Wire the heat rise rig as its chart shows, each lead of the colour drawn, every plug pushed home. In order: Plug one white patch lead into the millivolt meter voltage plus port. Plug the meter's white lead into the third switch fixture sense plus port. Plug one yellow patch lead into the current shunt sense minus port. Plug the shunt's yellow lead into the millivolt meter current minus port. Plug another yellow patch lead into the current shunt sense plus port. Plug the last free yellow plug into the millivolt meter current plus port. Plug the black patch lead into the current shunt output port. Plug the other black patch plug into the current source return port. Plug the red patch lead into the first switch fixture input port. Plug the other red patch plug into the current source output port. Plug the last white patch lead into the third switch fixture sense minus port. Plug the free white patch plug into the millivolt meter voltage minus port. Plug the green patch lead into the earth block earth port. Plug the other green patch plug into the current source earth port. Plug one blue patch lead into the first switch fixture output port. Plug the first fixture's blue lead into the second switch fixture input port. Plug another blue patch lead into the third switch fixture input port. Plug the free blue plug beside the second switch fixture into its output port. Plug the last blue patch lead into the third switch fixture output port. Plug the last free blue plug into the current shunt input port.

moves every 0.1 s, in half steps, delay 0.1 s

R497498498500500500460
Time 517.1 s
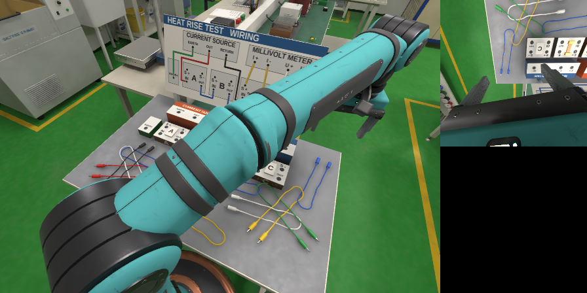C550 R572599349500600500403500523110

R488506496498506499460
R471518492497518500460
R449536488493534502460
R430554481489550505466
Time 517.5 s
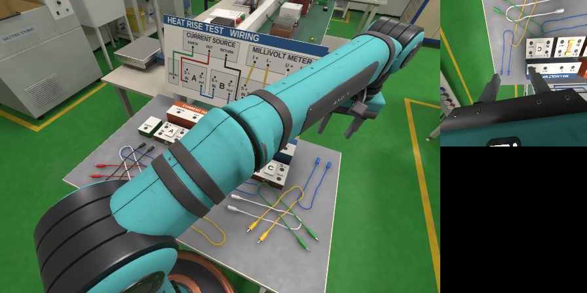C550 R569602348499600498405500530039

R419564478485562507500
R417568474484570508500
R419568475486572509500
R421566477486572512500
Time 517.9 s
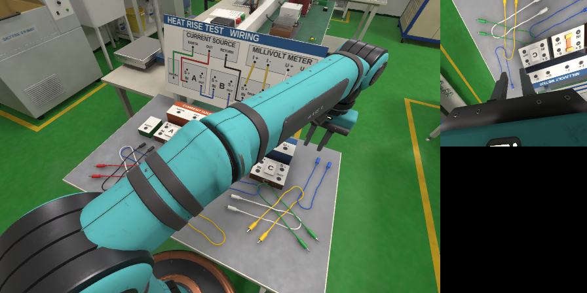C550 R556613345493599492422500563026

R421564477488572513500
R423562476489572515500
R425562477491572516500
R425560477493572517500
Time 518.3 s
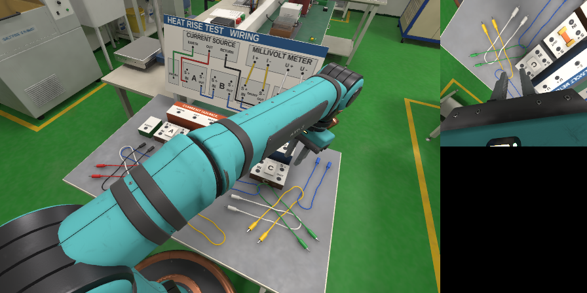C550 R544624341482598490453500588026

R425562480495572516500
R424562482495572516500
R421564482497572518500
R421568482499572519500
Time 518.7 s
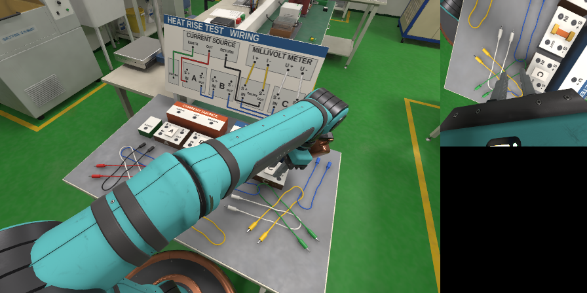C550 R532634338470595497492500600026

R420574481501572518500
R418580480503572517500
R424582482505562514500
R436578483505548511500
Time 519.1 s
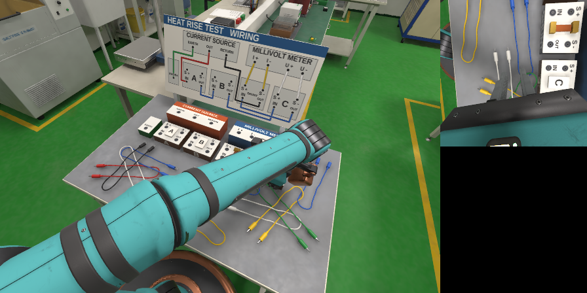C550 R519647336463592512531500595026

R453568486502530507500
R471554492
R485536497
R494522498
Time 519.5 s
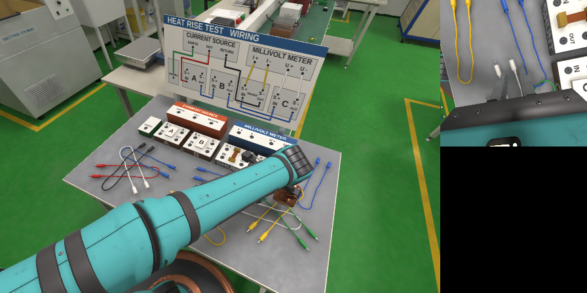C550 R514657334462591518543500590026

R497510498
hold
hold
hold
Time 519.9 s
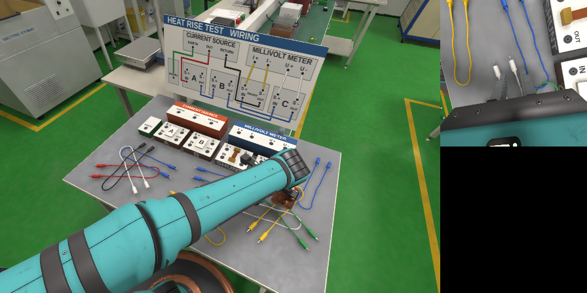C550 R513659334462591518543500590026

hold
hold
hold
R498496496
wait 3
R497502500
R486520502500502500500
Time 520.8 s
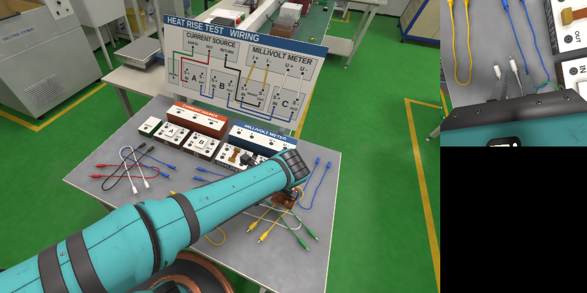C550 R513659334462591518543500590026

R476538505
R474546506501502498500
R476544505
R484532505
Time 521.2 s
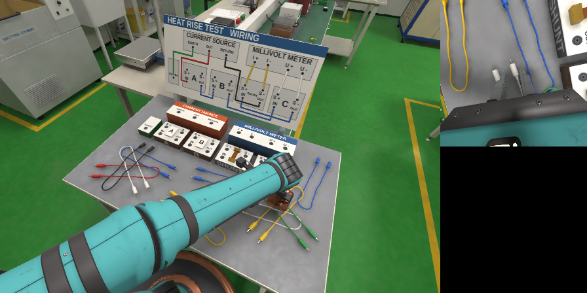C550 R510665335462591518544500590026

R489518505
R493508502
hold
hold
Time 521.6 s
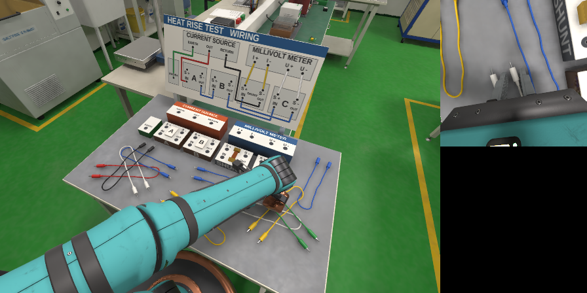C550 R508668336463591519544500590026

hold
R500498497500500500474
hold
hold
hold
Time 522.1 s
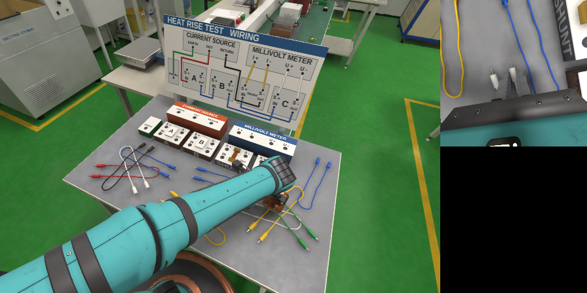C550 R508668335463591519544500590012

R498496499
R502480497
R508460493
R515430489500496500500
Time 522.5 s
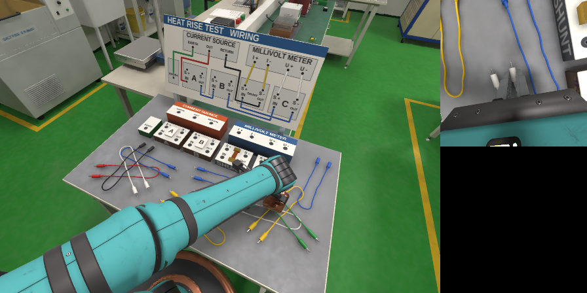C550 R509666335463591519544500590012

R519408484500490500500
R520400483498488499500
R517408483498488499500
R511436488498490499500
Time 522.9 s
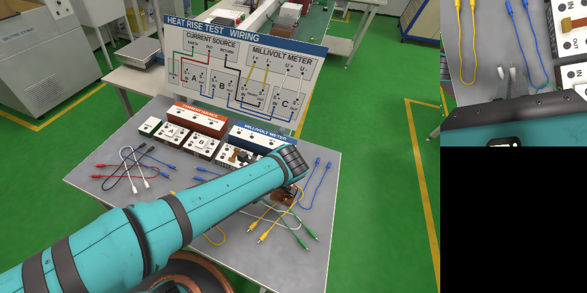C550 R512651333462591516539500592012

hold
R502486497
hold
hold
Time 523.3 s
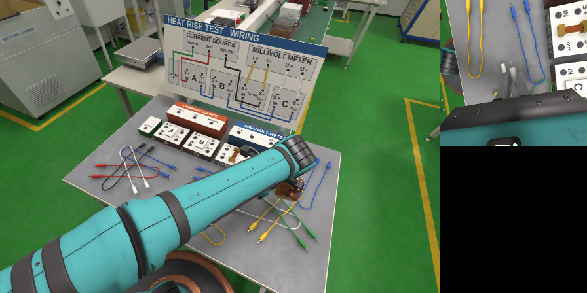C550 R513647332462591515537500593012

hold
R505462494500494497500
R514422488499488492500
R521382481497484488500
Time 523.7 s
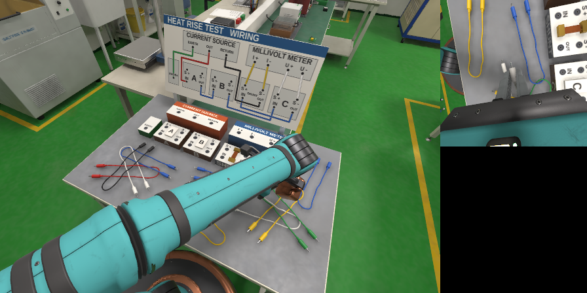C550 R514643332463592514534500594012

R524362478496480485500
R525350479494480481500
R523342479494480478500
R519340481493480475500
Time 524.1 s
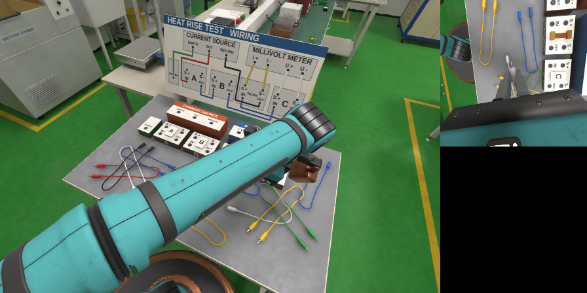C550 R518620329471595508524500597012

R515342483494480471500
R511344488495480466500
R509346491494482464500
R509344491495484459500
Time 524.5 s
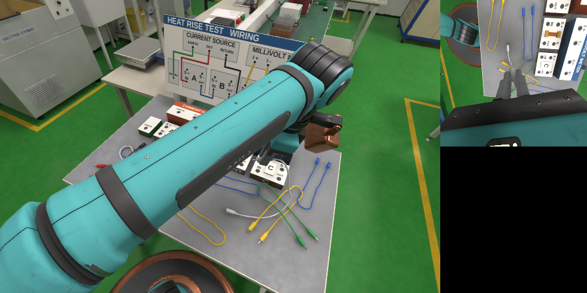C550 R520595326488599502513500599012

R509342494496486455500
R506342495497486450500
R504346495497488450500
R501364496497490453500
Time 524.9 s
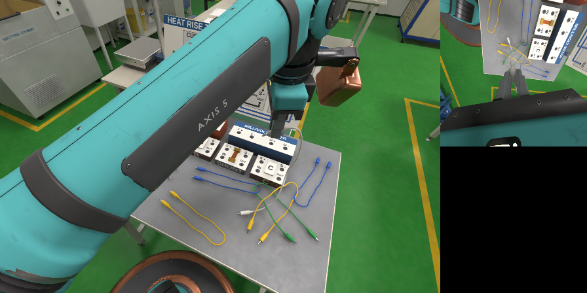C550 R522570326513599500506500600012

R501386496498494459500
R500418497499496467500
R500444497499498477500
hold
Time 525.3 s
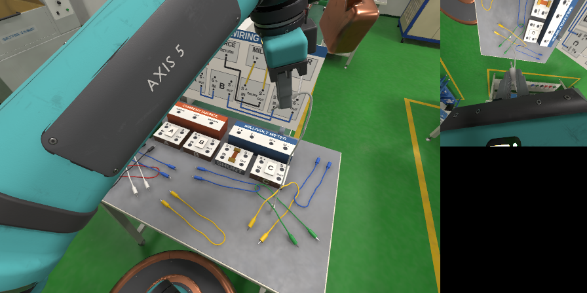C550 R522555325533595499503500600012

R500484497
hold
hold
hold
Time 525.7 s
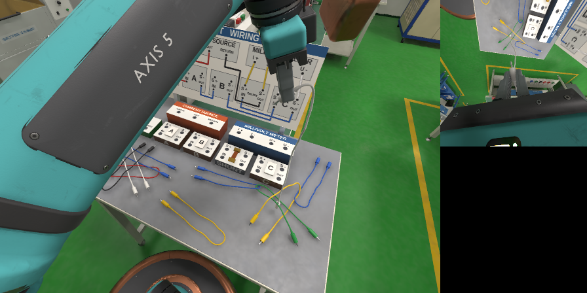C550 R522553325535594499502500600012

hold
hold
hold
R512496507
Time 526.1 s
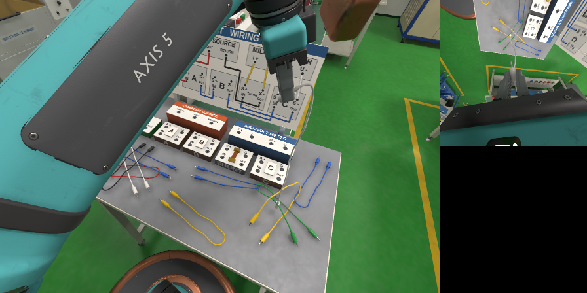C550 R522553325535594499502500600012

R529492518
R554490535
R570488546
R570486546501500498500
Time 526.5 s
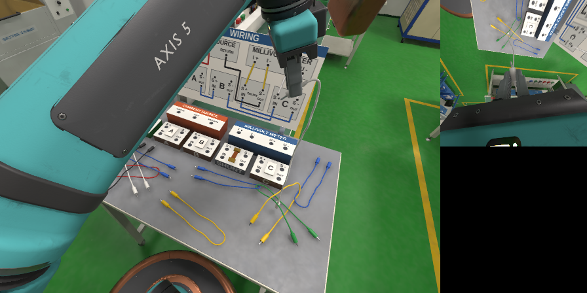C550 R529552330534594499502500600012

R559488538
R540490524
R523492512
hold
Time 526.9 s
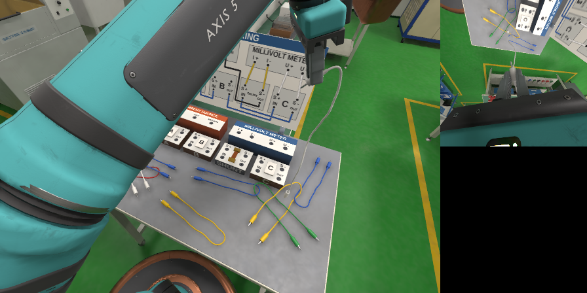C550 R537550335535594499502500600012

hold
hold
hold
hold
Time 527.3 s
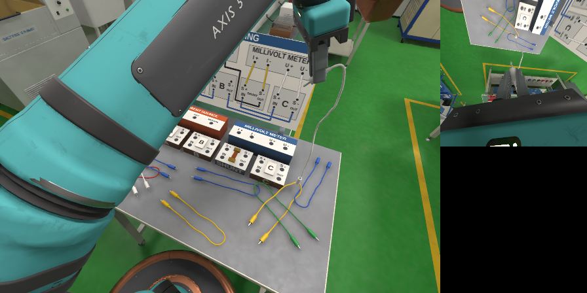C550 R537550336535594499502500600012

hold
hold
hold
hold
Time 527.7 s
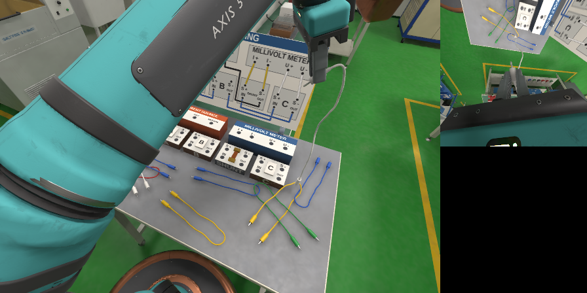C550 R537550336535594499502500600012

hold
hold
hold
hold
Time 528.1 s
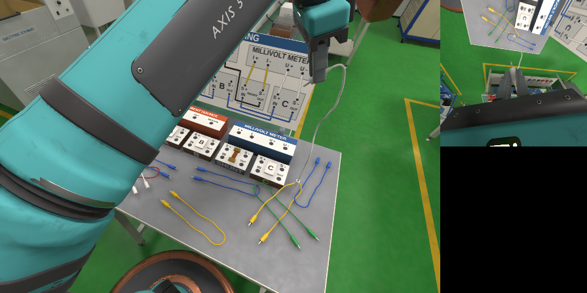C550 R537550336535594499502500600012

hold
hold
hold
hold
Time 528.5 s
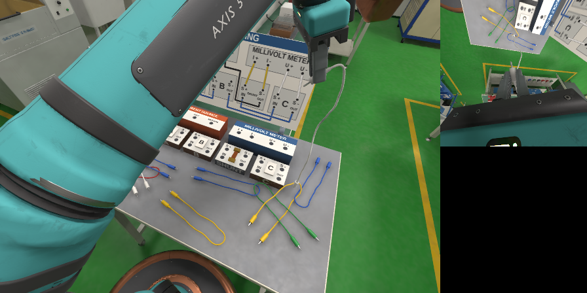C550 R537550336535594499502500600012

hold
hold
hold
hold
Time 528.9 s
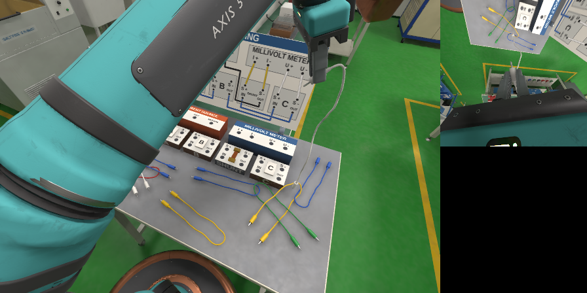C550 R537550336535594499502500600012

hold
hold
hold
hold
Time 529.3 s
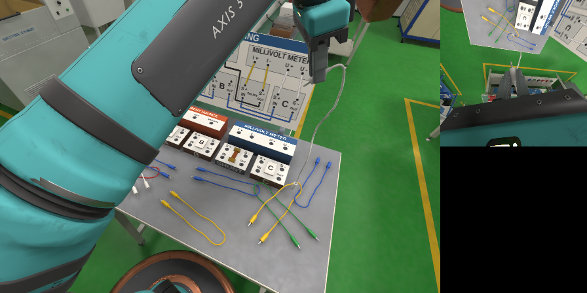C550 R537550336535594499502500600012

hold
hold
hold
hold
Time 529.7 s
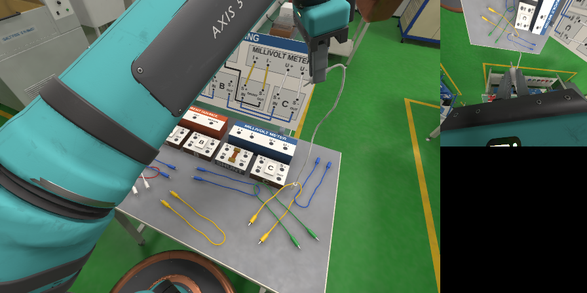C550 R537550336535594499502500600012

hold
hold
hold
hold
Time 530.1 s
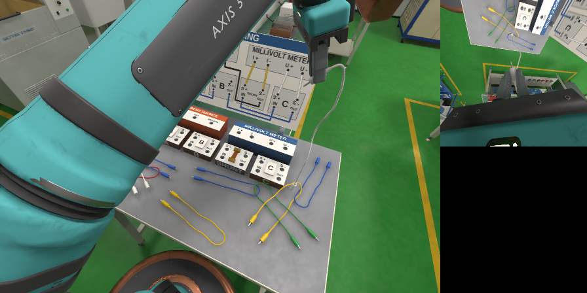C550 R537550336535594499502500600012

hold
hold
hold
hold
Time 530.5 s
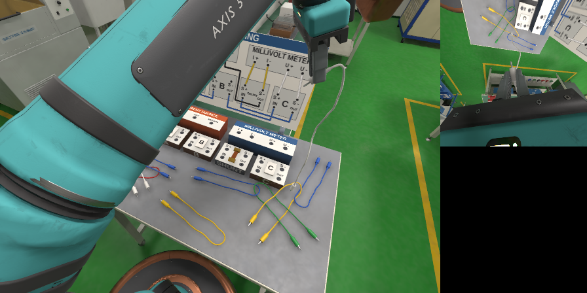C550 R537550336535594499502500600012

hold
hold
R479492492500496497500
R455486484499494494500
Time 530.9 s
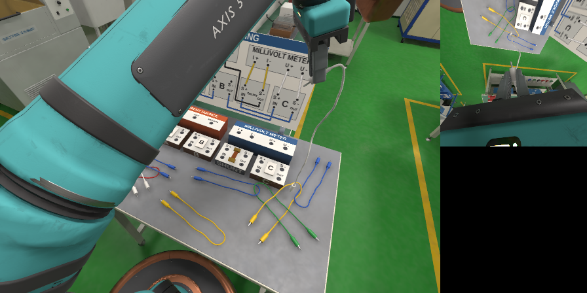C550 R537550336535594499502500600012

R421490472500490490500
R396498463502488487500
R376514456502484484500
R364528452503482482500
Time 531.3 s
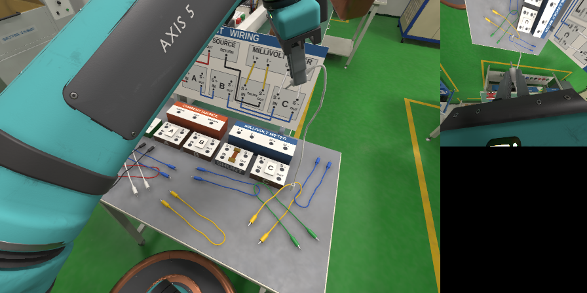C550 R525550332540591501497500600012

R368544453503482482500
R376554456503482482500
R388566463503482485500
R400584474503482485500
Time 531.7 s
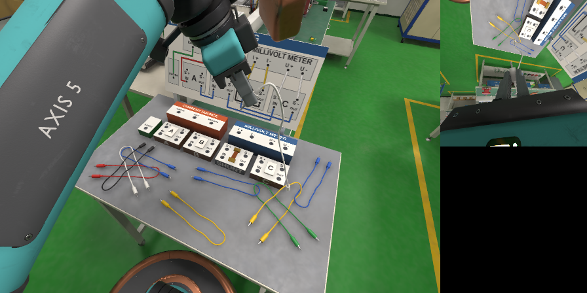C550 R502558324551586507486500599012

R415604485503482485500
R458618514503486485500
R507624545503488485500
R552620578505492484500
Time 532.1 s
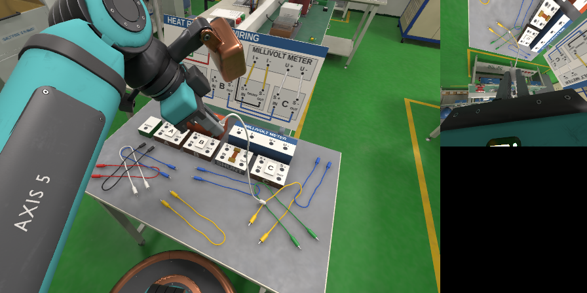C550 R493575325558581513478500597012

R581614596505494479500
R593608603508494476500
R599606605508494471500
R598606606510492470500
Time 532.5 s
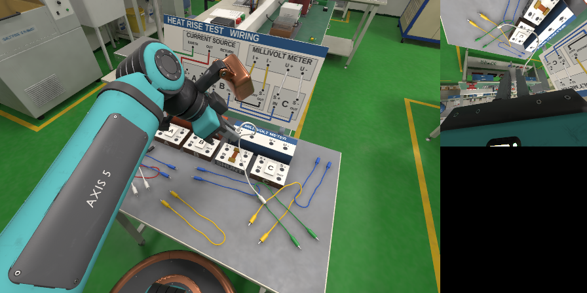C550 R507593340566573517475500597012

R598606606511492468500
R600606608511492468500
R601606606510492470500
R598606604510494470500
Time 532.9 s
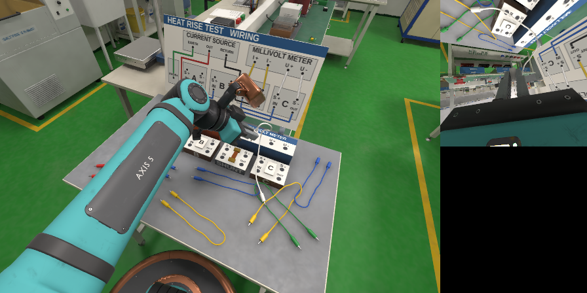C550 R523611357577559523471500596012

R593606603508494471500
R589606605510494473500
R585606604508494476500
R568598590507494483500
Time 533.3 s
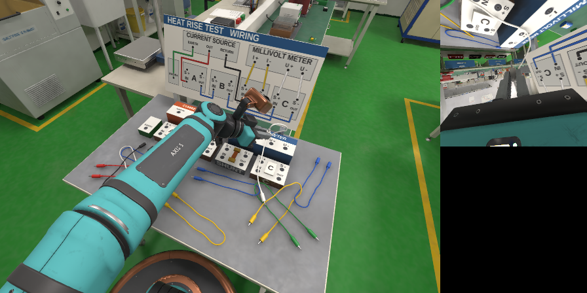C550 R536626372584548528469500595012

R550586567504496488500
R530562540
R517540520
R509520509
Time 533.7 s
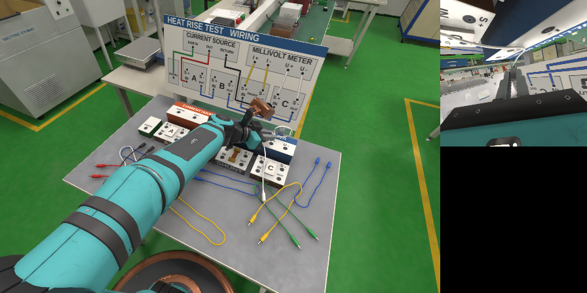C550 R545640383586541530467500594012

R503508502
hold
hold
hold
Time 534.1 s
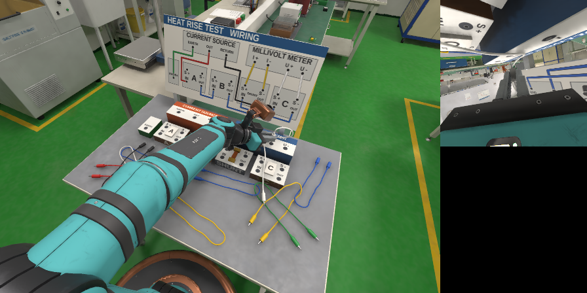C550 R545641384586541530467500594012

R498508499
R500516497
R498520499
R498516499
R500510500
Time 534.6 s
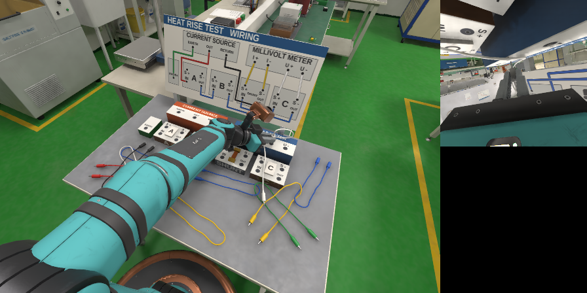C550 R545644384586541530467500594012

R500506500
R501508498
hold
R500504497
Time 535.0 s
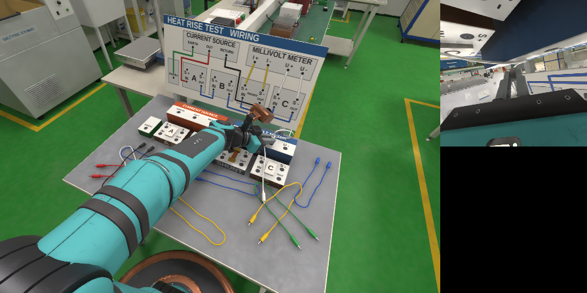C550 R545645384586541530467500594012

R500504497
hold
hold
hold
